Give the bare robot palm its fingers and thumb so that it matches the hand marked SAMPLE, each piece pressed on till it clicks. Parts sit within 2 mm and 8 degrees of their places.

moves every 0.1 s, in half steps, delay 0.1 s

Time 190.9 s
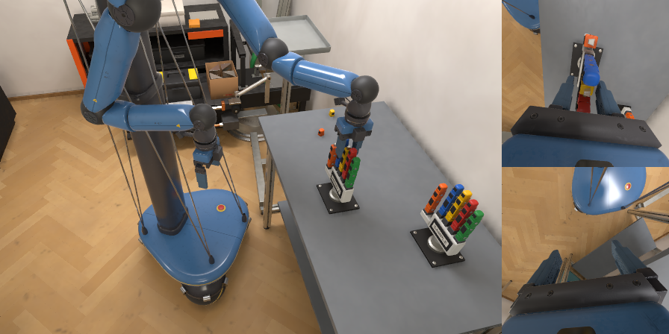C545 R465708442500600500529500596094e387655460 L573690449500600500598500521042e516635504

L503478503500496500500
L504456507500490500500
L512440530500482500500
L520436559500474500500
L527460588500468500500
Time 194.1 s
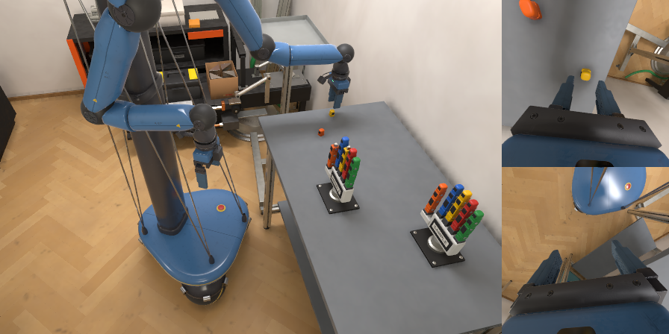C545 R465708442500600500529500596094e387655460 L588725562501600500475500597042e509657556

L500540500
L500552500
L500554500500500500490
L498540501
L500522500
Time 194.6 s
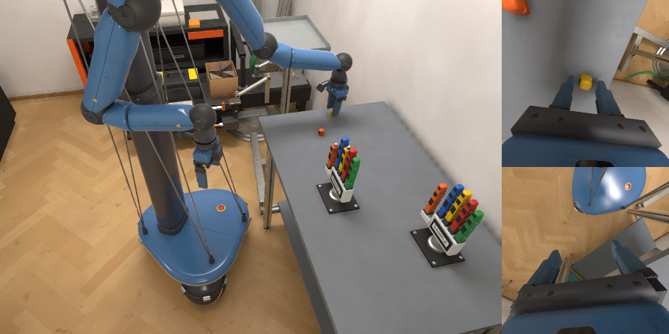C545 R465708442500600500529500596094e387655460 L588737562500600500475500597042e512655556

L500510500
hold
hold
L500500500500500500468
hold
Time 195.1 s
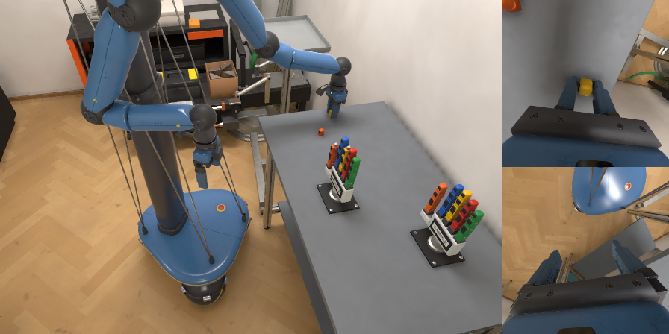C545 R465708442500600500529500596094e387655460 L588739562500600500475500597025e513654556

hold
hold
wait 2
L499480490500504500500
L498456476500510500500
L497432455500518500500
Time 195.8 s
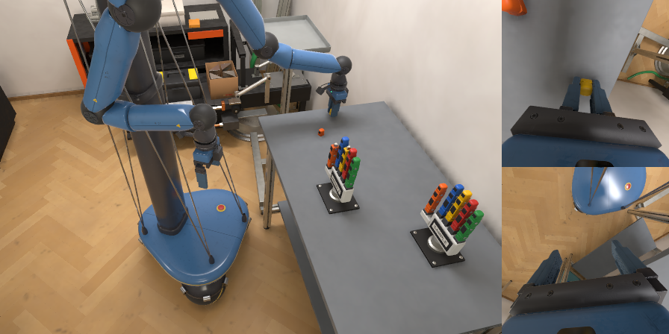C545 R465708442500600500529500596094e387655460 L588734560501600500478500598023e511656555

L494416437500526500500
L492416422501534502500
L494422413501538502500
L492432405501542502500
L490440399499544502500
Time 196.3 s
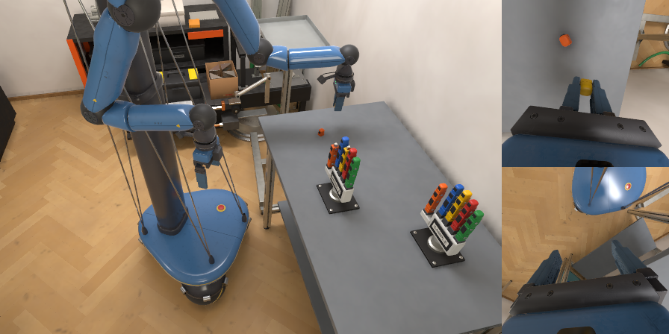C545 R465708442500600500529500596094e387655459 L586713538501600500511499599023e507658547

L491444397498546501500
L491446397500548500500
L491444395500550500500
L493442396498550501500
L494444398499548502500
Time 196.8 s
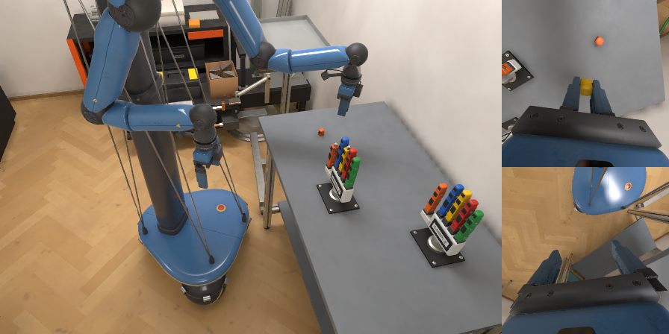C545 R465708442500600500529500596094e387655459 L584697509501600500554500584023e510654536

L494444398501548502500
L494442398500548500500
L492442399500546500500
L490446397500544500500
L487452396498542501500
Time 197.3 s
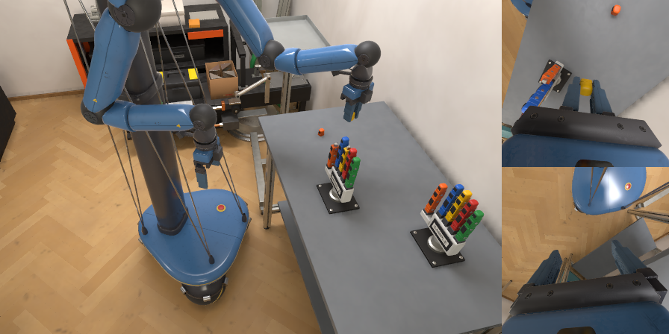C545 R465708442500600500529500596094e387655459 L582681481500600501586500552023e517645521

L482462393498538501500
L476472393500534500500
L471488406500528500500
L471502423498520499500
L478508448498512499500
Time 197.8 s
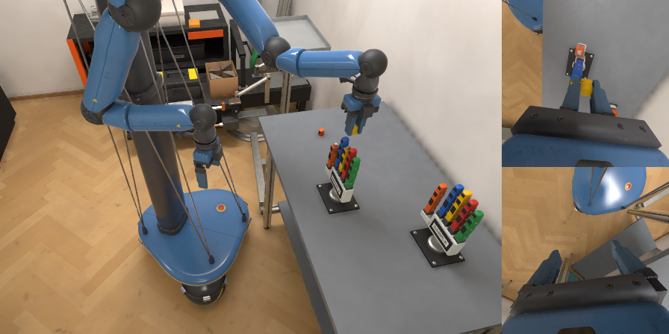C545 R465708442500600500529500596094e387655459 L575676454500600500597500524023e517635506

L486506471498506501500
L493502489
L499500498500502500500
hold
L500500500
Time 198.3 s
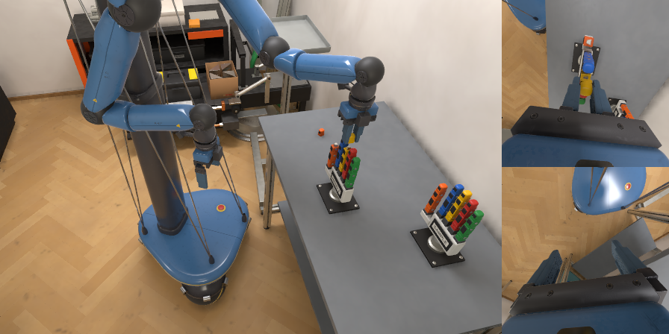C545 R465708442500600500529500596094e387655460 L574677450500600500598500521023e517634504

L498504501
L499518498
L501530496
L501526498
L502516499
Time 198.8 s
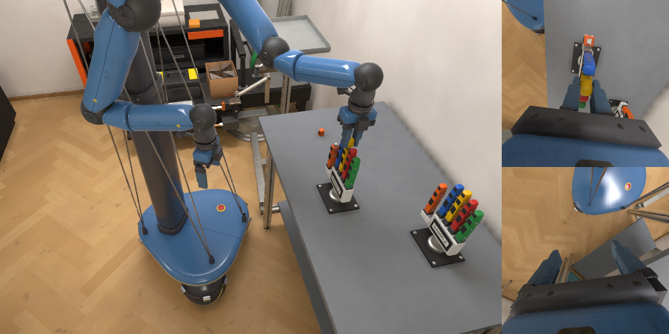C545 R465708442500600500529500596094e387655460 L574682449500600500598500521023e516634504

L499508502
L495502503
L498500499
L498500494
L501506496
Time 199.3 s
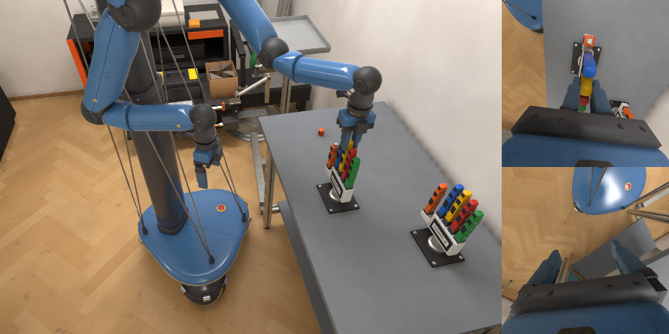C545 R465708442500600500529500596094e387655460 L573683449500600500598500521023e516634504

L501510502
L501508502
hold
hold
hold
L500514500
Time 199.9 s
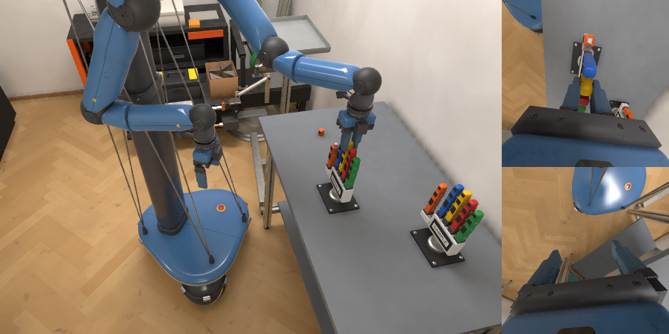C545 R465708442500600500529500596094e387655460 L574684449500600500598500521023e516634504

L498520501
L498522501
L498518501
L498506501
L498496501
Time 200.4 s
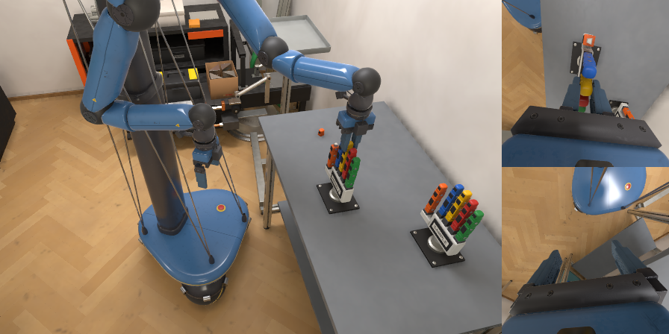C545 R465708442500600500529500596094e387655460 L574684449501600500598499521022e516635504

L498494499
hold
hold
L498494501498500501520
hold
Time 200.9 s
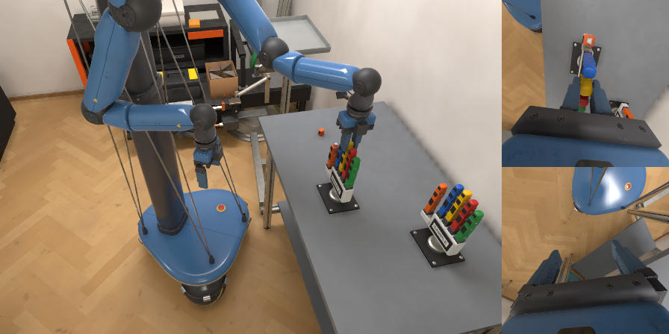C545 R465708442500600500529500596094e387655460 L574684449501600500598499521022e516635504

L498494499501500502500
hold
hold
L501500502
L501496502
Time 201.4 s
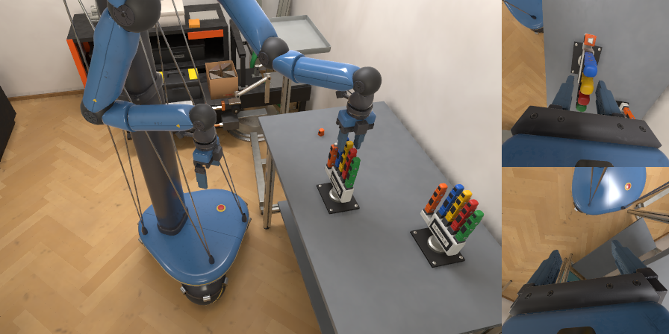C545 R465708442500600500529500596094e387655460 L573683449500600500598500521042e516635504

L502480508500498500500
L503464520500496500500
L508460546500494500500
L515468573500492500500
L520498592500490500500
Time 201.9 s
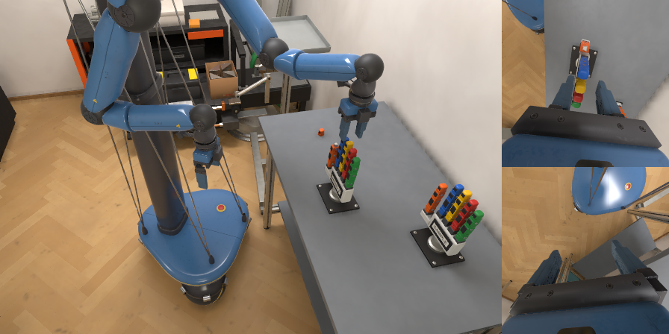C545 R465708442500600500529500596094e387655460 L575675458500600500597500525042e517638509

L524530599500488500500
L522552600501488502500
L521560596501486502500
L514564593502486499500
L508566593502486499500
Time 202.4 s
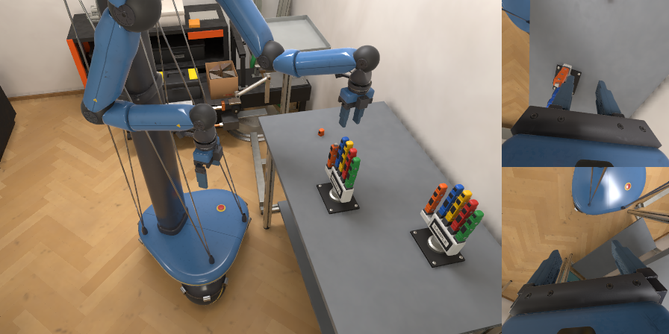C545 R465708442500600500529500596094e387655460 L581689486500600500593500537042e514649524

L501568591500484500500
L492570589500484500500
L484570587502486499500
L479572586502486499500
L474572583499486498500
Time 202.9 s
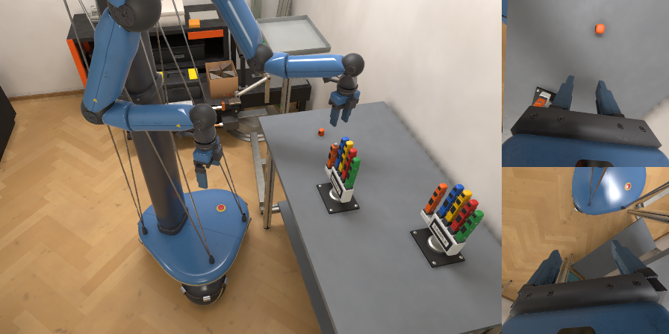C545 R465708442500600500529500596094e387655460 L578709510499600500587501550042e504658538

L472568582499488498500
L476560573500492500500
L480550559502494499500
L483534539502496499500
L490520523
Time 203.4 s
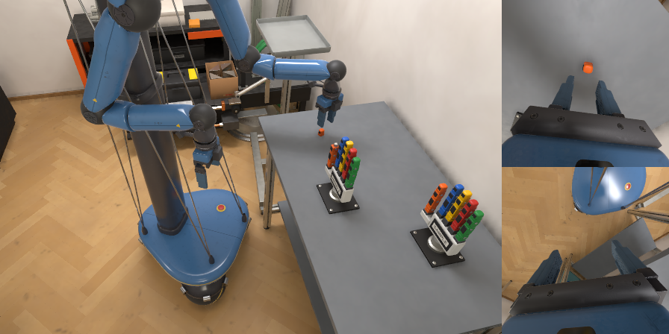C545 R465708442500600500529500596094e387655460 L572724528500600500582500557042e494663546

L496508509500498500500
hold
hold
hold
hold
L501520502
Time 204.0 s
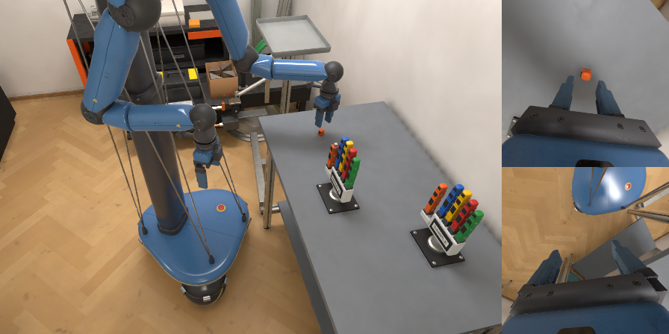C545 R465708442500600500529500596094e387655460 L572725529500600500582500557042e494663546

L501542502
L500552500
L500552500500500500490
L500540500
L500522500
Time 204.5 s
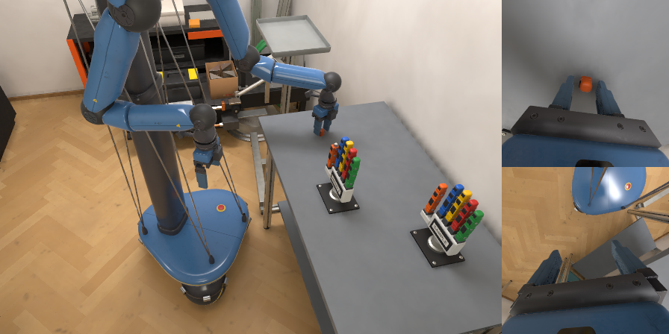C545 R465708442500600500529500596094e387655460 L572738530499600500582501557036e495662546

L500508500
L500502500
hold
L500500500500500500468
hold
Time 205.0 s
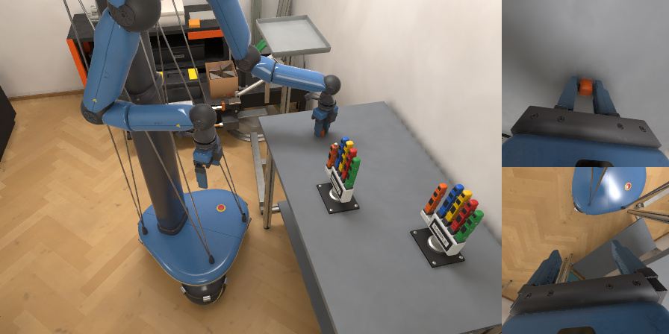C545 R465708442500600500529500596094e387655460 L572739530500600500582500557023e496662546

hold
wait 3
L499482488
L497460474
L497434455500504500500
L494416439500506500500
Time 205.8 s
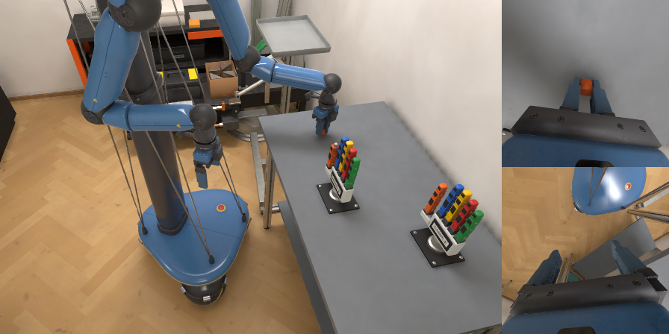C545 R465708442500600500529500596094e387655460 L571733526500600500582500557023e495663544

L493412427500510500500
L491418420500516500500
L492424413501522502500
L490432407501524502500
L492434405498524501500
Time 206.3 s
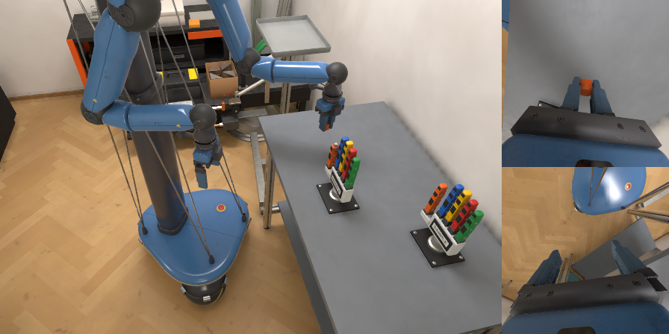C545 R465708442500600500529500596094e387655459 L569710504500600501590500544023e498660536

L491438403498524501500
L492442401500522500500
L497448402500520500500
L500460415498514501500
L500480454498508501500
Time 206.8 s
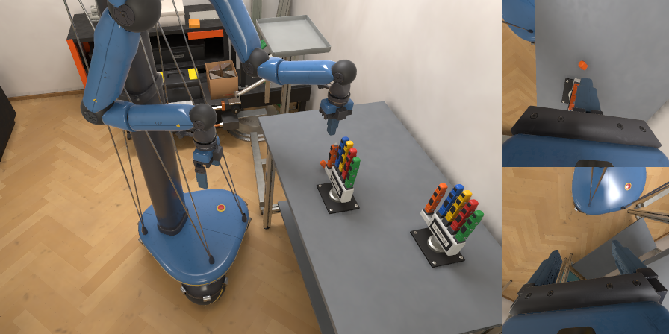C545 R465708442500600500529500596094e387655459 L568694477501600500597499525000e505653522

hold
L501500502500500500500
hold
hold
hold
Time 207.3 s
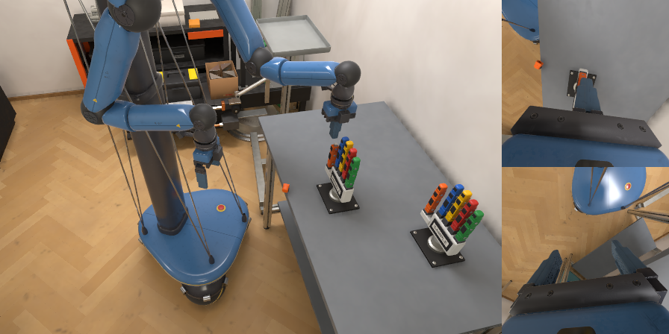C545 R465708442500600500529500596094e387655460 L568693474500600500597500523000e506652521

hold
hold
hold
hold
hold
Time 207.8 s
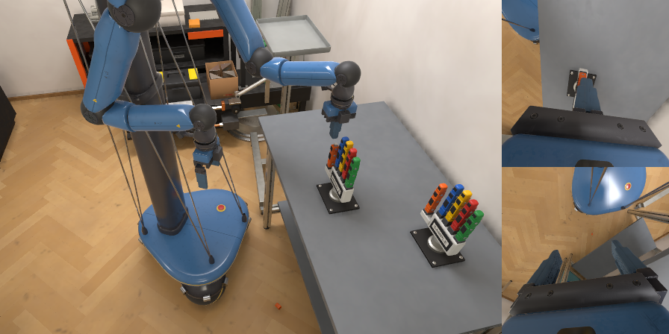C545 R465708442500600500529500596094e387655460 L568693474500600500597500523000e506652521

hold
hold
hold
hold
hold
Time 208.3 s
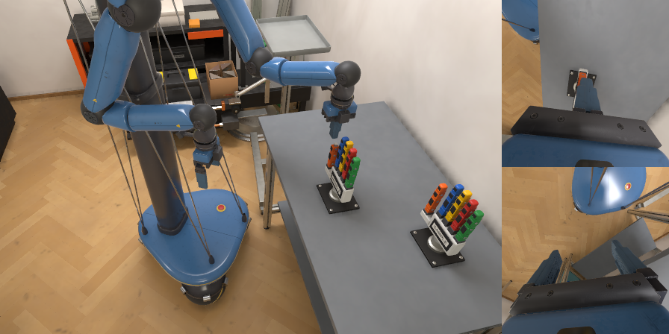C545 R465708442500600500529500596094e387655460 L568693474500600500597500523000e506652521

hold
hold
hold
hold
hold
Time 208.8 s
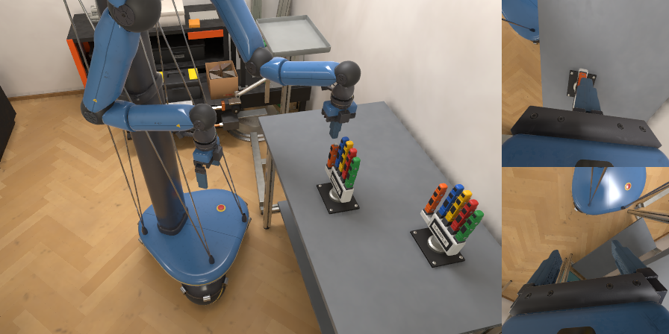C545 R465708442500600500529500596094e387655460 L568693474500600500597500523000e506652521

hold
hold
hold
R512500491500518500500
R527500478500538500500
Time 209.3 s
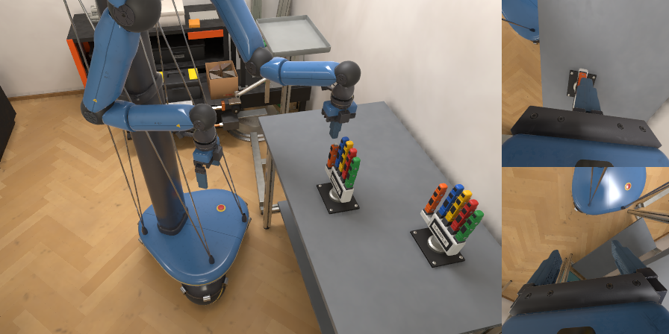C545 R466708442500600500531500595094e389655460 L568693474500600500597500523000e506652521

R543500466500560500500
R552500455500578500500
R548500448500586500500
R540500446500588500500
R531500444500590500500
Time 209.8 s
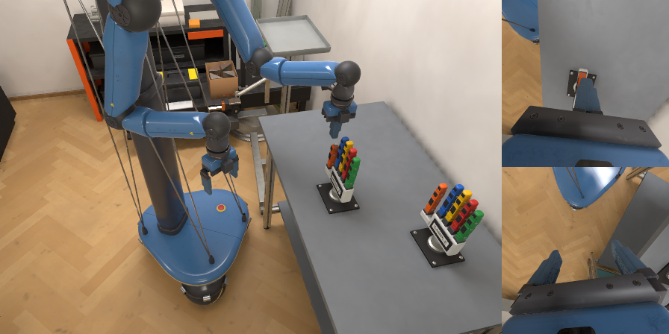C545 R478708430500600500584500554094e407663462 L568693474500600500597500523000e506652521

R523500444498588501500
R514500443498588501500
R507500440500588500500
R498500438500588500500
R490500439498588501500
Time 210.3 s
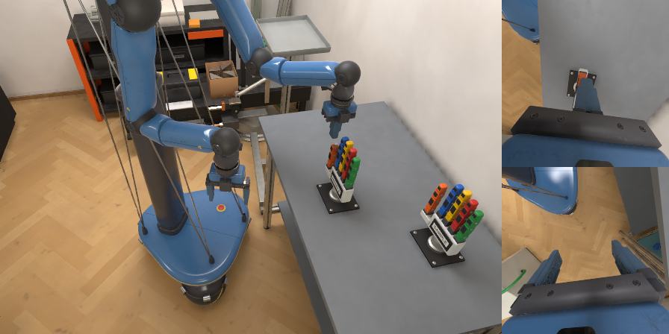C545 R482709414500600501596500472094e420666460 L568693474500600500597500523000e506652521

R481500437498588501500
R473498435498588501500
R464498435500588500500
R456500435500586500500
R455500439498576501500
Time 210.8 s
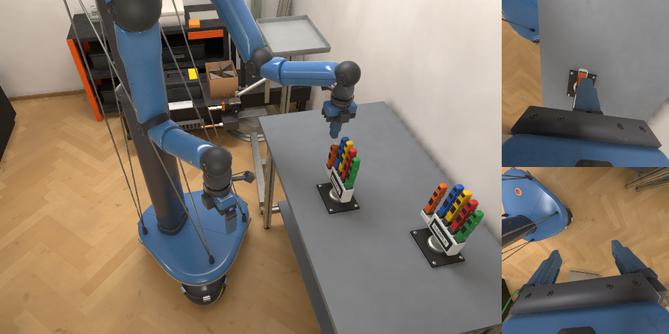C545 R475708396501600501541501409094e428667457 L568693474500600500597500523000e506652521

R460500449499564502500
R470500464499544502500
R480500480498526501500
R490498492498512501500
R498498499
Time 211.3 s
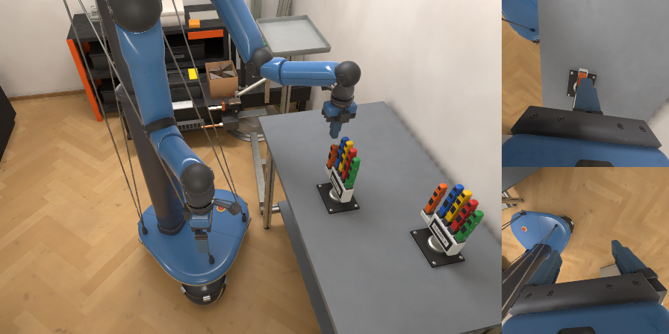C545 R466709386500600500497500400094e431668455 L568693474500600500597500523000e506652521

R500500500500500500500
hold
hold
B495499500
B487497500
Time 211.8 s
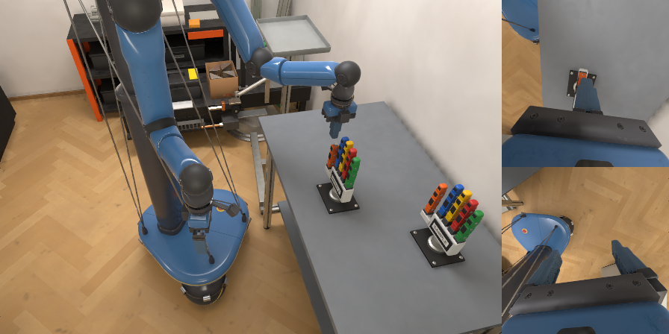C545 R466709386500600500496500400094e430668455 L567694474500600500597500523000e505652521

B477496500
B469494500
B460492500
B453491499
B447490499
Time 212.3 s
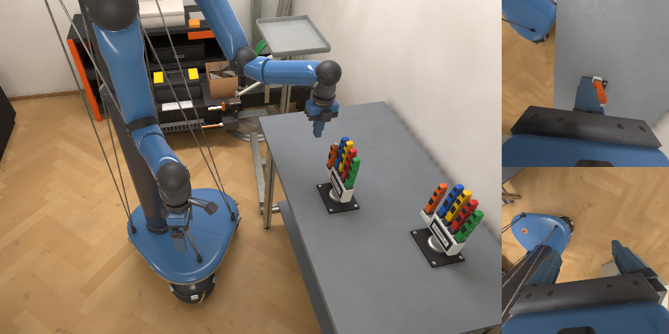C545 R446709388500600500496500400094e411668457 L548693476500600500597500523000e486652523

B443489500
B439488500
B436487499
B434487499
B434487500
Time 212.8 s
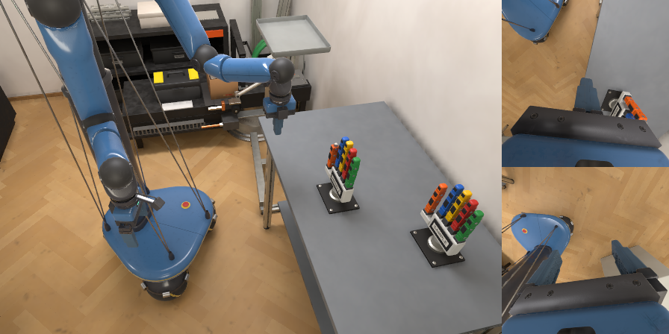C545 R411709391500600500496500400094e376668461 L513693479500600500597500523000e451652527

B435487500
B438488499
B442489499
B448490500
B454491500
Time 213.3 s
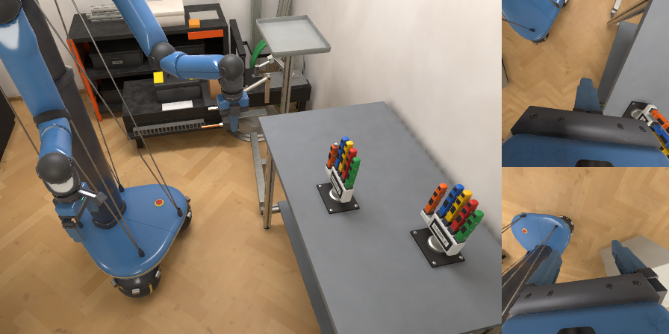C545 R377709395500600500496500400094e342668464 L478693483501600500597499523000e417652530

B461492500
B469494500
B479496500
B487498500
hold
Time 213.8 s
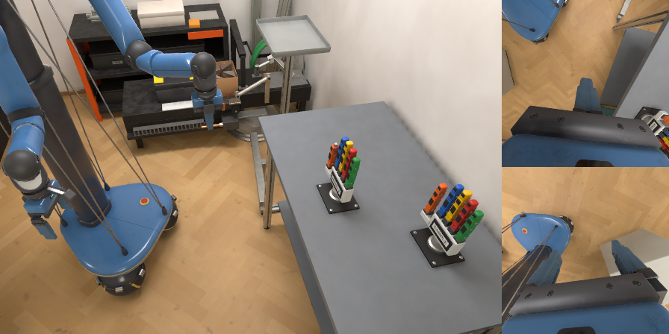C545 R361709397501600500496500400094e326668466 L463693484501600500597499523000e402652532

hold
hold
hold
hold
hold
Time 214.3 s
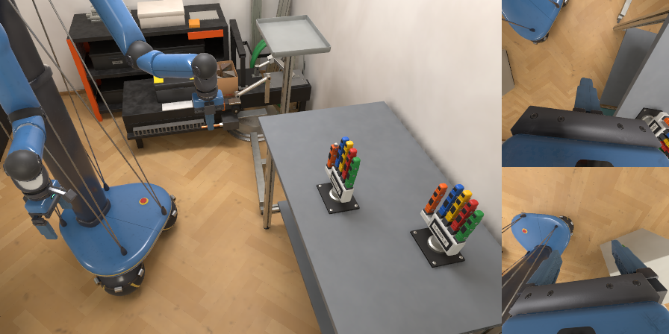C545 R362709397500600500496500400094e326668466 L464693484500600500597500523000e402652532

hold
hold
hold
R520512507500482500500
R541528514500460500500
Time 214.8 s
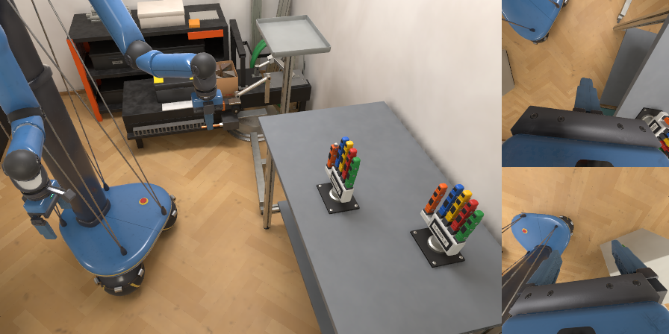C545 R363710397500600500501500400094e326668466 L464693484500600500597500523000e402652532

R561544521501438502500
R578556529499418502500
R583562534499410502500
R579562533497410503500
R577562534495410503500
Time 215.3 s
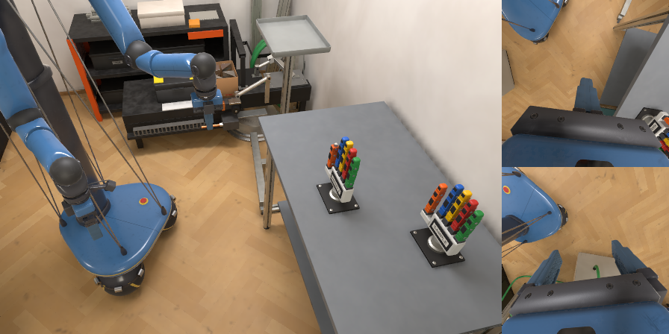C545 R384725405497600498569500428094e328668462 L463693484500600500597500523000e402652532

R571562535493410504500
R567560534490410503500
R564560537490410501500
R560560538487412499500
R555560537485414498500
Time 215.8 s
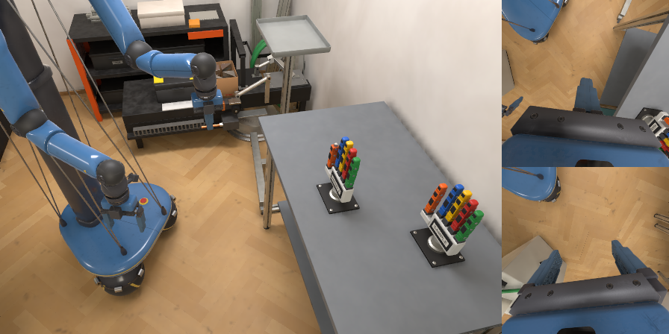C545 R402742415500599486600500506094e332668459 L463693484500600500597500523000e402652532

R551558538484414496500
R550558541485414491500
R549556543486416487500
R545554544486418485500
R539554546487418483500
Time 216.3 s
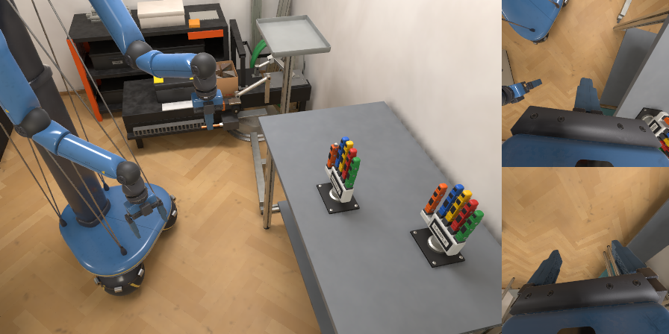C545 R416759426522595480565501576094e334668459 L463693484500600500597500523000e402652532

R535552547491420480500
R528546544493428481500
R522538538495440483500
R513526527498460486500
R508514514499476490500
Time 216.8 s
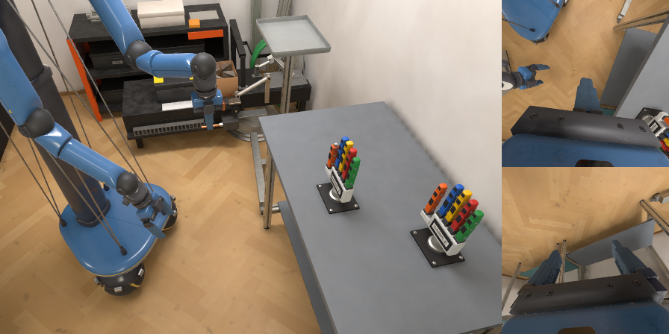C545 R423770437545589495509501600094e337667458 L463693484500600500597500523000e402652532

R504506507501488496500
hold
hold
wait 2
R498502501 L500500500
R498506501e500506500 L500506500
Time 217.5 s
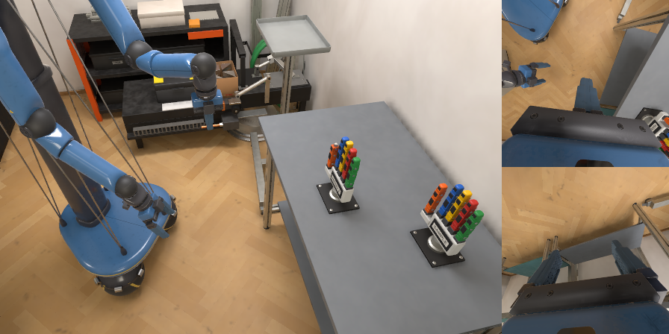C545 R424771438547588498504500600094e338667458 L463693484500600500597500523000e402652532

R500512500e498514501 L500512500e500514500
R500518500e498520501 L500518500e500520500
R500524500e498526501 L500524500e500526500
R500530500e500532500 L500530500e500532500
R500536500e500538500 L498536501e500538500
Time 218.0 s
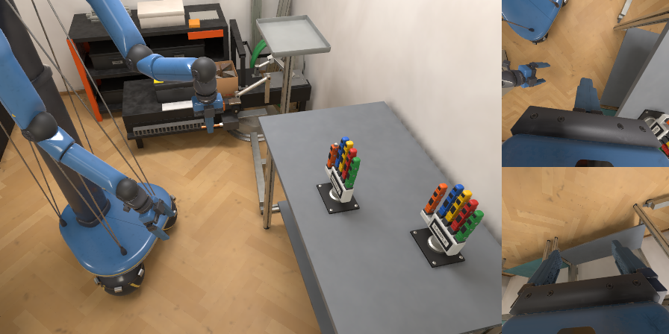C545 R423777438547588498504500600094e338673458 L463699484500600500597500523000e402658532

R500540500e502540499 L500542500e500540500
R500546500e506540498 L500548500e498542501
R500550500e510540497 L500548500e498542501
R500546500e506540498 L500546500e498542501
R500538500e500540500 L500540500e500540500
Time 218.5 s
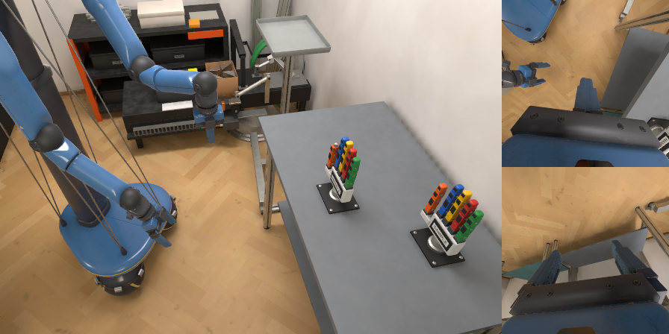C545 R423789438547588498504500600094e339685457 L463711484500600500597500523000e401670532

R500536500e498540501 L498536501e500540500
R500538500e500540500 L498536501e500540500
R500540500e500540500 L500540500e500540500
R500540500e500540500 L500540500e500540500
R500542500e502540499 L500542500e500540500
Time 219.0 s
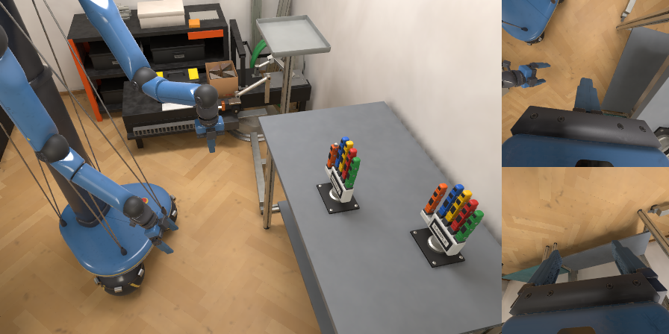C545 R423800438547588498504500600094e339696457 L463722484500600500597500523000e401681532

R500540500e500540500 L500540500e500540500
R500540500e500540500 L500540500e500540500
R500540500e498540501 L500538500e500540500
R500538500e496542501 L500536500e500540500
R500540500e498542501 L500540500e500542500
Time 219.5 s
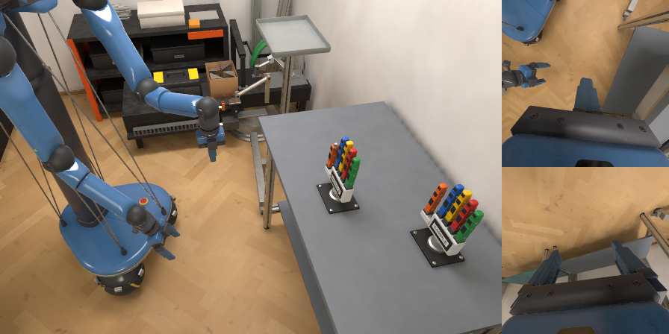C545 R424812438547588498504500600094e340707457 L463734484500600500597500523000e401692532

R500540500e498542501 L500540500e500542500
R500542500e500542500 L500542500e500542500
R498542501e498542501 L500540500e500542500
R500542500e500542500 L498542501e500542500
R500540500e500542500 L500542500e500542500
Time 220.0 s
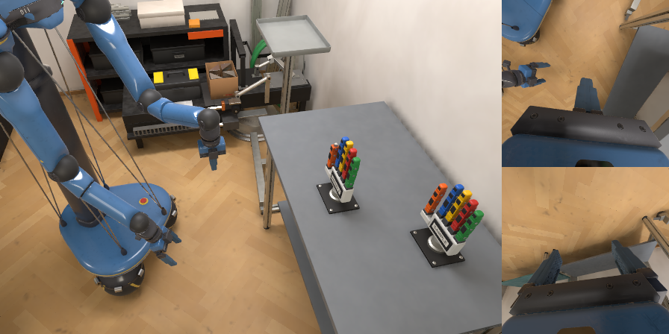C545 R423824438547588498504500600094e340719457 L463745484500600500597500523000e401704532

R500540500e500540500 L500542500e500542500
R500540500e500540500 L500540500e500540500
R500538500e498540501 L500538500e500540500
R500540500e500540500 L500540500e500540500
R498540501e498540501 L500538500e500540500
